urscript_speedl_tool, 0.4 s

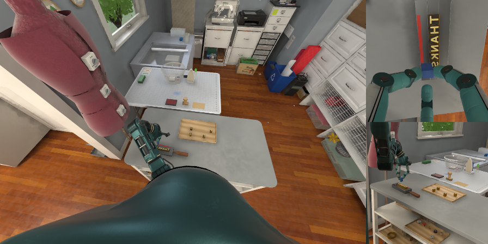R -175 724 355, -1 100 -6, -70 -5 -71, 22, tips 0 -17 153, 16 9 156, -19 11 153. Base. Camera 1551, 0 82 58, 100 0 0

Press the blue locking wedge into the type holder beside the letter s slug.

speedl(in_tool([-0.018, 0.057, 0.016, -0.02, 0.01, -0.06]), a=5)
rq_move(243)
set_thumb([0.000, 0.000, 0.000])
set_index([0.000, 0.000, 0.000])
set_middle([0.000, 0.000, 0.000])
set_base([0.000, 0.000, 0.000])
